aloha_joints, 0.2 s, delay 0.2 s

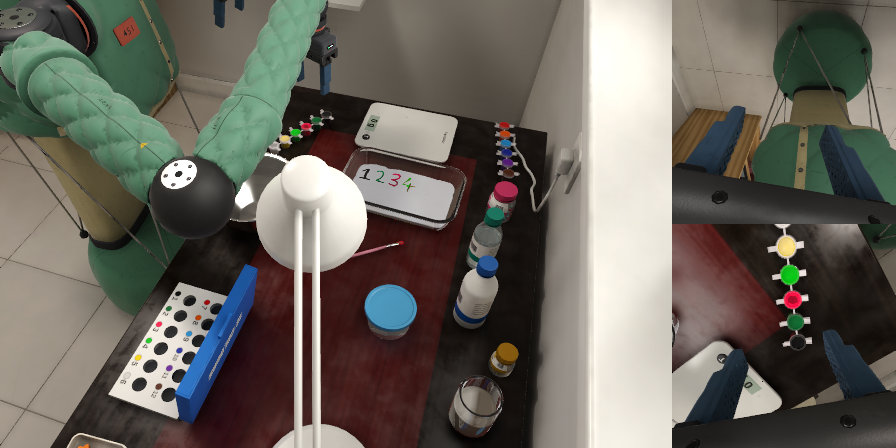R joints 89 37 -79 126 -85 99 29, 579 -48 147, 0 -1 -100, -87 50 0, 66. L joints 119 33 -95 139 131 -86 85, 366 53 233, -26 16 -95, -29 -95 -8, 66. Torso joints 480. Camera 840 -979 804, -14 63 -76, 98 21 -1
[2.084, 0.583, -1.650, 2.429, 2.294, -1.500, 1.476, 0.60, 1.558, 0.645, -1.382, 2.193, -1.482, 1.731, 0.501, 0.60, 0.480]

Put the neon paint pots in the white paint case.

[2.087, 0.584, -1.646, 2.428, 2.299, -1.502, 1.475, 0.60, 1.561, 0.634, -1.389, 2.190, -1.487, 1.717, 0.541, 0.60, 0.478]
